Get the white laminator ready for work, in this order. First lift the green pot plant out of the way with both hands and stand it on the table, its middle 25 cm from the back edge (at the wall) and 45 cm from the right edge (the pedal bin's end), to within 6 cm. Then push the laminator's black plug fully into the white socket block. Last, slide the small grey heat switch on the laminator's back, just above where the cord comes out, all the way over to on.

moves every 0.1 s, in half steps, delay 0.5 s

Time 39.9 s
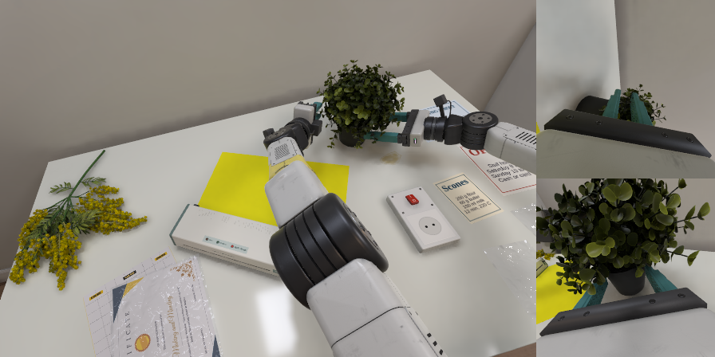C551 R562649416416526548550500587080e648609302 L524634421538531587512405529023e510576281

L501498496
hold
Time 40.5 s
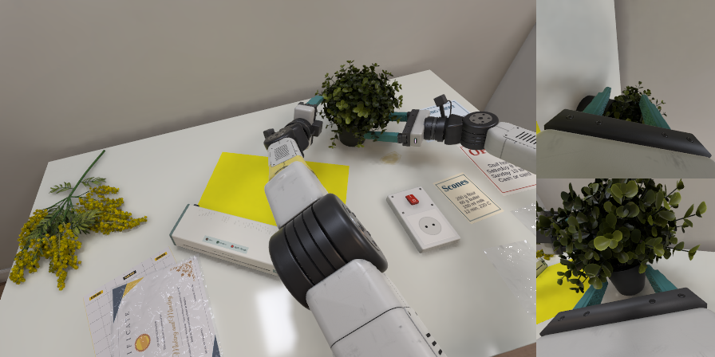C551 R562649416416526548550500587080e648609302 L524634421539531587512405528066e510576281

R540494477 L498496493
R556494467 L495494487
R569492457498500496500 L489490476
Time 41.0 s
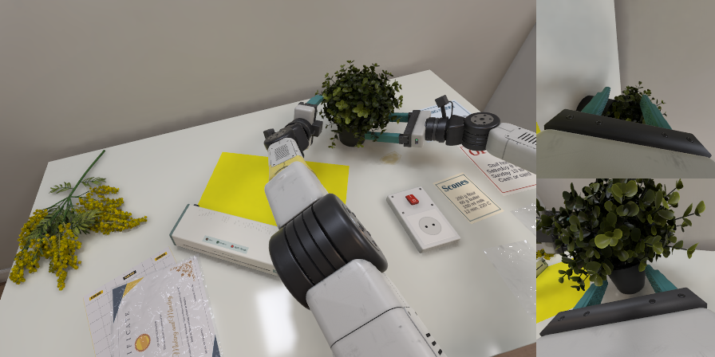C551 R564649415416526548550500587080e650609302 L524634421539531587512405528066e510576281

R559474435491492481500 L469486436492500503495
R536470425487486475500 L471494428481500507500
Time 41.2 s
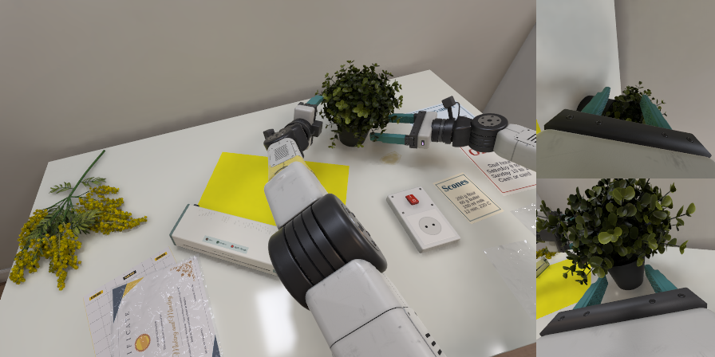C551 R568649413416526548550500587080e656609300 L524634421539531587512405528066e509576281

R508468413487478469500 L473508422471500511486
R480466403488470465500 L475522415458500516500
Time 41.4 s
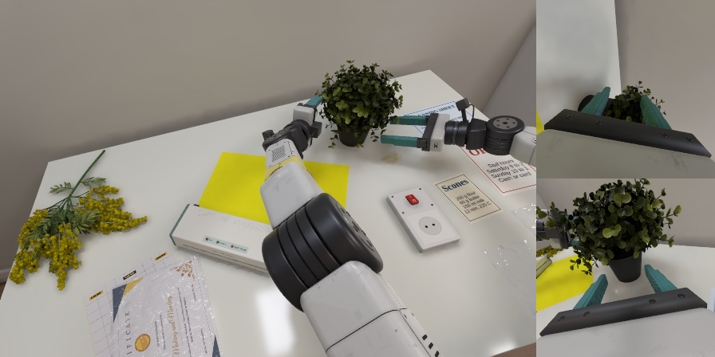C551 R575648409417527548550500586080e666607296 L523633419538531587512405528066e507573280

R459472396488464462503 L477532409450498519482
R448478394490462461500 L477532406446496521500
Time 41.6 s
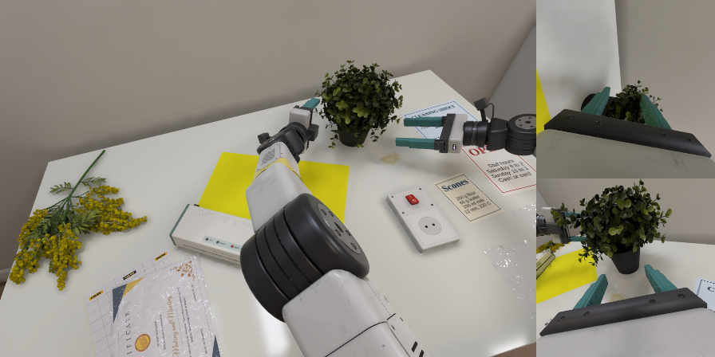C551 R584646403418532547550500587080e676601293 L520632413538531587513405529066e501568276

R439482391492460461494e436402517 L475530402443496521489
R436488388495458461500e426412516 L477526401443498524500
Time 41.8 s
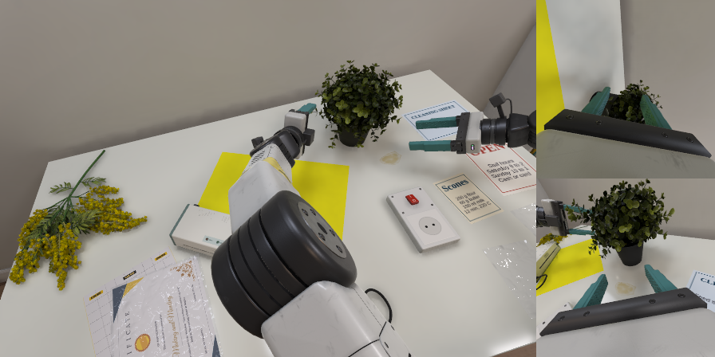C551 R588643394419541542546499589080e682589291 L516631406537538585515408535066e497559272

R438494387501456460485 L478526399443498524490
R436496388504456460500 L475524399442496523500
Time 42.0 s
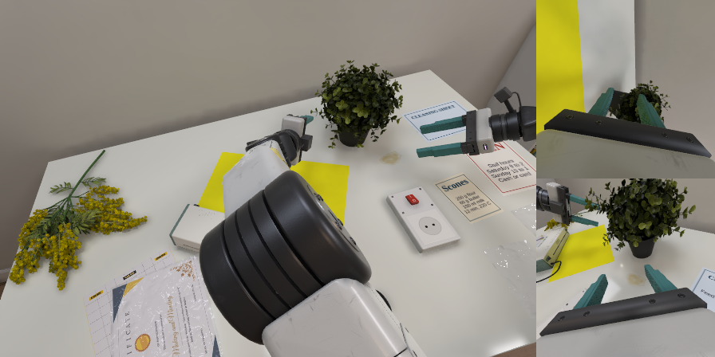C551 R587640384421553532536498593080e683575290 L514634397535552578520415548052e500549270

R438498390504456460479 L475524399442496523490
R441500392505456462500 L477522398443496524500
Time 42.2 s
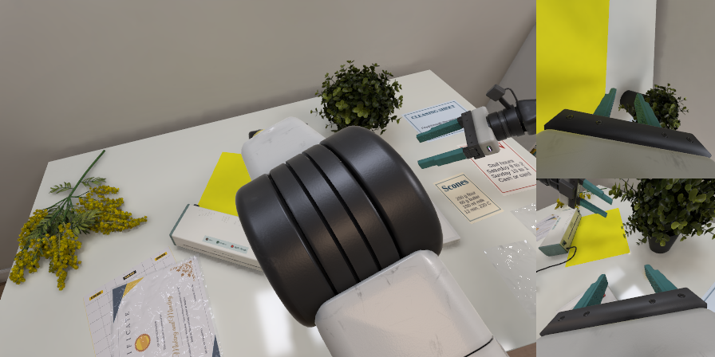C551 R582638373426565519522497597080e678561291 L511638387529569567525427564041e510539271

R444502395508458464497 L477520403446498524496
R443506397508462470500 L479516416451498521500
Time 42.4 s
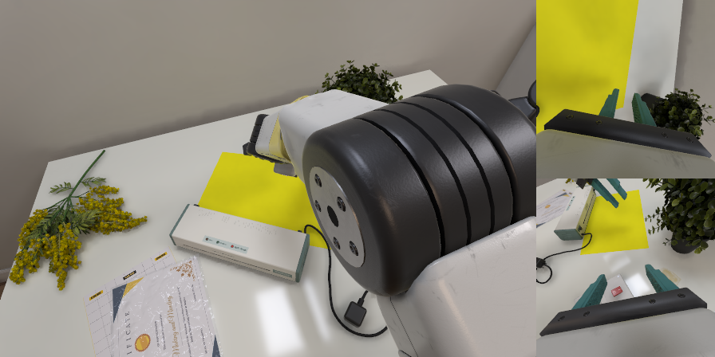C551 R575637361435575507507497600083e671551293 L509641376522583551530444577030e521534273

R455506422506472478500 L486510441465498514500
R480502463502486489500 L494504473
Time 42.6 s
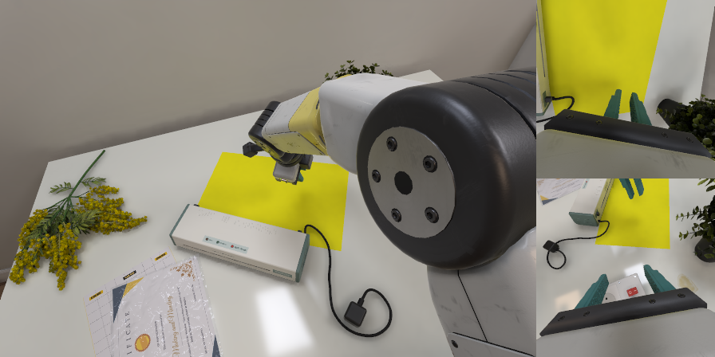C551 R568637348446584498489495599068e662541293 L506644365515593533533464587020e530533275

L500500492494500503500e487508502
R501500499e508516510 L501498499e477502498
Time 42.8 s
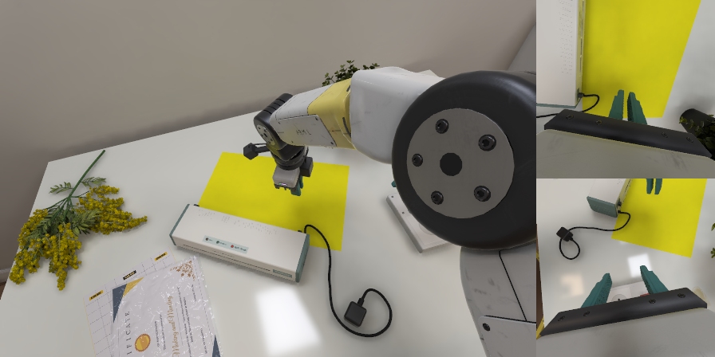C551 R561637336460591492472496596062e650534293 L503647354507599513534486593010e537535278

Re524532519
Re532546524
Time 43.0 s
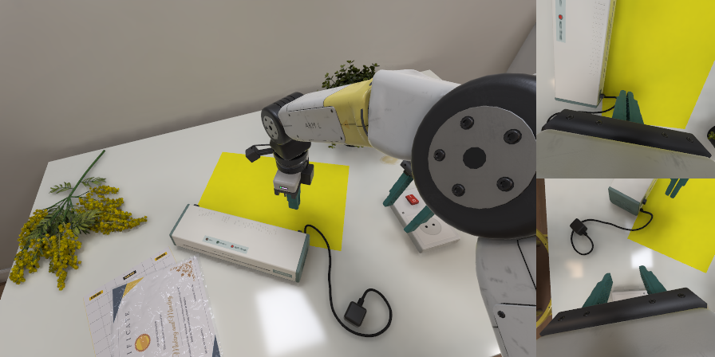C551 R555638325472596490458497591059e639528293 L501649344499600495533505594002e541539280

Re534554525
Re534558525
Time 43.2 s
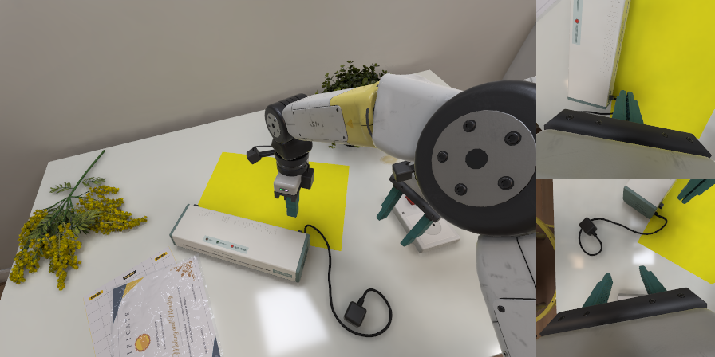C551 R552638321478597490452498588059e635526292 L500649341497599488533512594002e543541281

R497500494500498500503e527558524 L500498497500500500495
R478506464505488494500e487534518 L498500490496500502500
